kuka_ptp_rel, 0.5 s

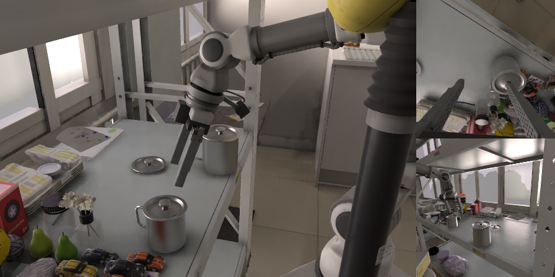R joints -16 -15 22 120 19 57 -39, 254 276 129, 12 33 -94, -94 34 0, 80. Torso joints 150. Camera -330 539 485, 79 -45 -41, -49 -87 0

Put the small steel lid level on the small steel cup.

PTP_REL {A1 2.15, A2 1.91, A3 -5.95, A4 -1.25, A5 0.13, A6 1.58, A7 -7.98}
